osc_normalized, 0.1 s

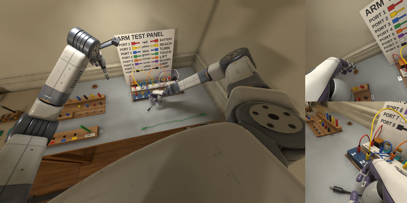R 492 -234 53, -17 48 -86, 95 32 0, 11, tips 18 29 107, 17 66 108, 7 44 74, -10 40 66, -21 39 60. L 625 -13 356, 0 0 -100, -100 0 0, 96, tips 15 12 123, 21 -106 124, 4 -106 125, -13 -107 122, -28 -104 102. Base. Camera 112 -32 741, 48 -25 -84, -46 -89 0

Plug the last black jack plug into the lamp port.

[-0.012, 0.034, -0.018, 0.000, 0.000, 0.000, 0.77, 0.000, 0.000, 0.000, 0.000, 0.000, 0.000, 0.000, 0.000, 0.000, 0.000, 0.000, 0.000, 0.000, 0.000, 0.000, 0.000, 0.000, 0.000, 0.000, 0.000, 0.000, -1.00, 0.000, 0.000, 0.000, 0.000, 0.000, 0.000, 0.000, 0.000, 0.000, 0.000, 0.000, 0.000, 0.000, 0.000, 0.000, 0.000, 0.000, 0.000]
